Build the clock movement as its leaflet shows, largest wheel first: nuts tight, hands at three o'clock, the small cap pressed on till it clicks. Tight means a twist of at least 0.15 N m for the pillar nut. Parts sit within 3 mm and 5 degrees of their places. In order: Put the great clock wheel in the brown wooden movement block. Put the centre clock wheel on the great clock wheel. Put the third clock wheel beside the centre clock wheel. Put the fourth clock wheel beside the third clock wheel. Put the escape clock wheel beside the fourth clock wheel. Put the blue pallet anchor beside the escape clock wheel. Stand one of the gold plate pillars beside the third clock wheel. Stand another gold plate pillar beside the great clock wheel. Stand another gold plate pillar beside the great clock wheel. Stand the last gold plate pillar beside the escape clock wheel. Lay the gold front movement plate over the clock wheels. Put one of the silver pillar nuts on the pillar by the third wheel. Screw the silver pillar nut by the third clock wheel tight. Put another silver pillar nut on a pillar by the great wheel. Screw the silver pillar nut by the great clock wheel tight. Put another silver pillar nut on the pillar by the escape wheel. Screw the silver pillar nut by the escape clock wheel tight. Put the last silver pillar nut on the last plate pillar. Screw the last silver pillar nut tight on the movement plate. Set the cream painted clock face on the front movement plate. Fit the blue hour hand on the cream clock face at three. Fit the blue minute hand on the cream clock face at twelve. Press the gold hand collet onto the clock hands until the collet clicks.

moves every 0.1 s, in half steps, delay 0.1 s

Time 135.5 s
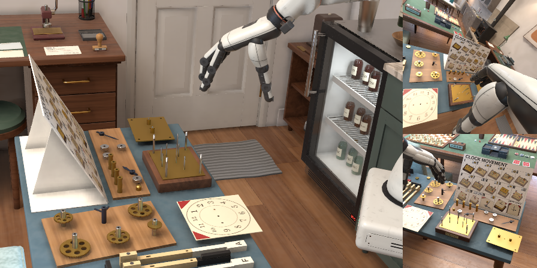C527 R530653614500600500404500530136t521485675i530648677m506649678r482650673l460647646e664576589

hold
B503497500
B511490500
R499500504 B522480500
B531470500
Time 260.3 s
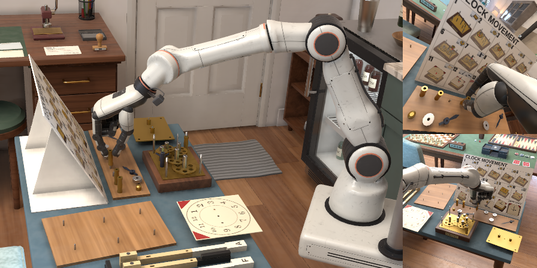C527 R450713637495600500400495496000t521552676i523581678m509562594r486558584l470558576e586624637

hold
Rm500501497r500502498l500501498
hold
R502496501
R502486501
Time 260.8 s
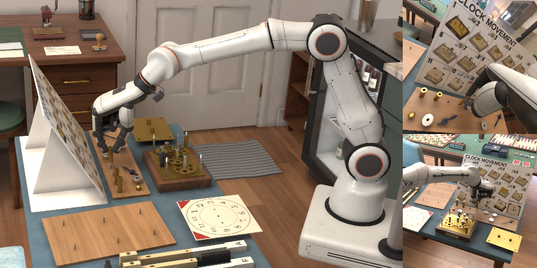C527 R450711637495600500400495496000t521552676i523581678m509563589r486560580l469559572e586623637

R508474500500498500500
R526454498500494500500
R546442493500490500500
R571440488500486500500
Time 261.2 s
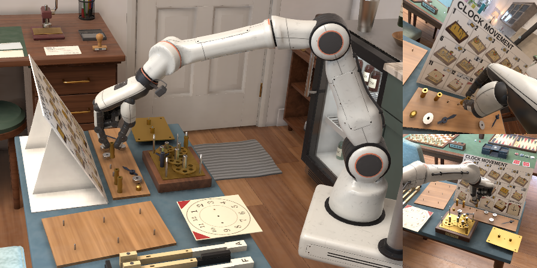C527 R452706637495600500400495494000t521552676i523581678m509564589r486560580l469559572e589622637

R591452485500484500500
R601462485500484498500
R601472485499484496500
R605480484499482496500
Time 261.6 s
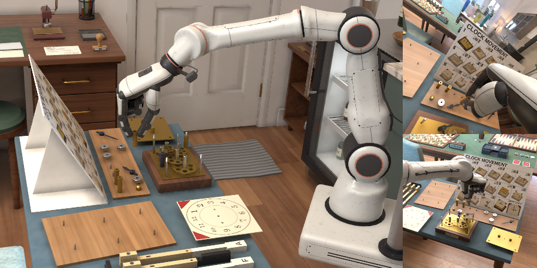C527 R469696634494600500402494483000t521552676i523581678m509564589r486560580l469559572e607616636

R605484484499482496500
R609490483499482496500
R607494484499484496500t503510497r499501499
R599500484499486496500
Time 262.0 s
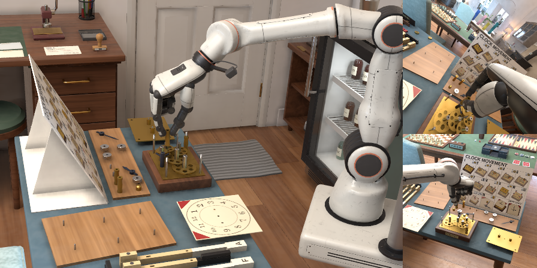C527 R492692631494600499405494471000t521552676i523581678m509564589r486560580l469559572e628614633

R585502487499488496500
R562506491499492494500
R536508495
R516506498499498496500
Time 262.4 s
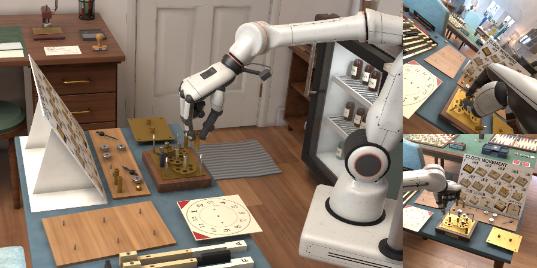C527 R510692627494600499407494463000t522552676i523581678m509564589r485561579l469560572e644616631

hold
hold
R502504501498500500500
R505506503499500504500
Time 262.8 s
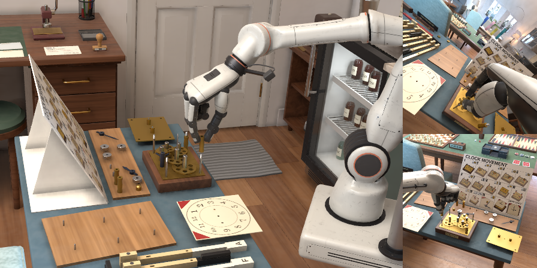C527 R512693627495600498408495462000t522552676i523581678m509564589r485561579l469559572e645617631

R503508503499500504500
R500508502
R500508502
R502506501
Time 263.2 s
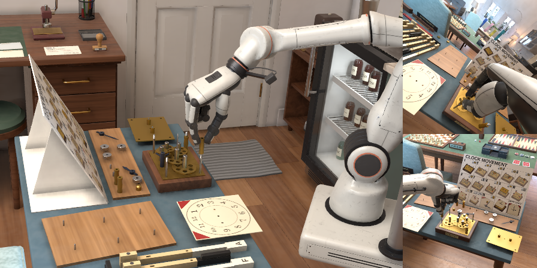C527 R512695627493600498408492462000t522552676i523581678m509564589r485561579l469560572e646617630

hold
hold
hold
R500502500
R500504500
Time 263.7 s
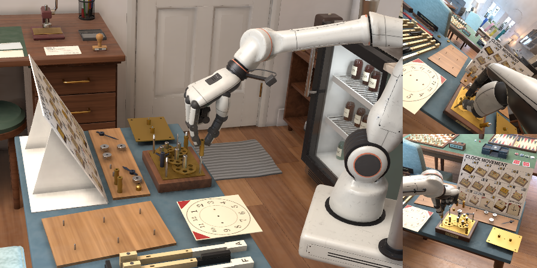C527 R512696627493600498408493462000t522552676i523581678m509564589r485561579l469560572e646617630

hold
hold
hold
R500510502
